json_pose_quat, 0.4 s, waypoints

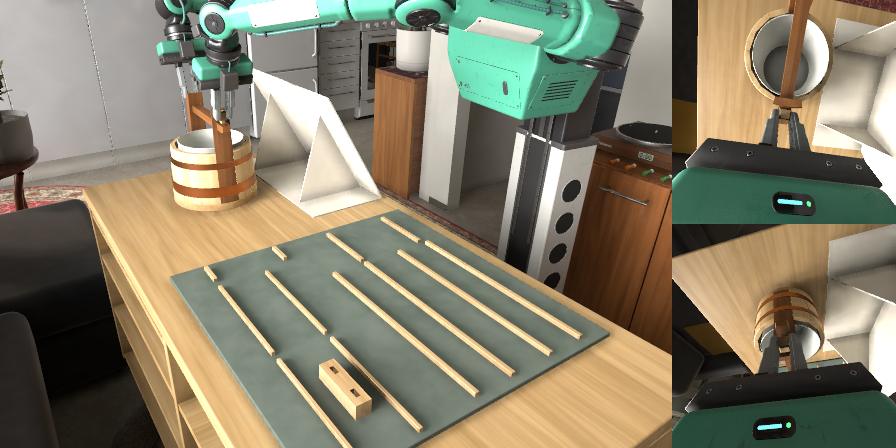R 772 -304 228, -3 30 -95, -99 -11 -1, 15. L 748 -88 230, 3 -30 -95, -99 -11 1, 15. Base. Camera 996 1038 541, -37 -81 -45, -91 41 0
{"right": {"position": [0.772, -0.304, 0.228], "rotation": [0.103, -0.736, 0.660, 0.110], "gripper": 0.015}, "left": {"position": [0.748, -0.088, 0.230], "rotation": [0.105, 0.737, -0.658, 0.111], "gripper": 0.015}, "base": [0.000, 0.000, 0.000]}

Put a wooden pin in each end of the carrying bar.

{"right": {"position": [0.772, -0.304, 0.221], "rotation": [0.103, -0.736, 0.659, 0.111], "gripper": 0.000}, "left": {"position": [0.748, -0.086, 0.221], "rotation": [0.101, 0.736, -0.660, 0.112], "gripper": 0.000}, "base": [0.000, 0.000, -0.001]}
